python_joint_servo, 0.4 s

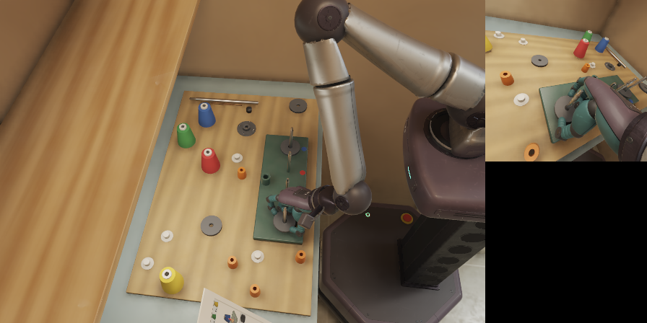R joints 6 66 44 128 53 -73 -1, 421 157 841, 20 23 -95, 76 -65 0, 32, tips 16 15 109, 16 77 109, 6 45 62, -10 43 56, -22 42 51. Torso joints 745. Base. Camera 420 578 1758, 11 -54 -83, -99 -13 -5
arm.servo_j([0.110, 1.154, 0.775, 2.236, 0.919, -1.273, -0.022])
arm.gripper.move(0.032)
arm.move_thumb(0.016, 0.015, 0.109)
arm.move_index(0.016, 0.077, 0.109)
arm.move_middle(0.006, 0.045, 0.062)
arm.move_ring(-0.010, 0.043, 0.056)
arm.move_little(-0.022, 0.042, 0.051)
torso.move(0.745)
base.move(0.000, 0.000, 0.000)

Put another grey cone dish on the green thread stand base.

arm.servo_j([0.096, 1.200, 0.741, 2.215, 0.876, -1.281, 0.002])
arm.gripper.move(0.017)
arm.move_thumb(0.015, 0.021, 0.109)
arm.move_index(0.017, 0.074, 0.108)
arm.move_middle(0.006, 0.044, 0.063)
arm.move_little(-0.021, 0.042, 0.051)
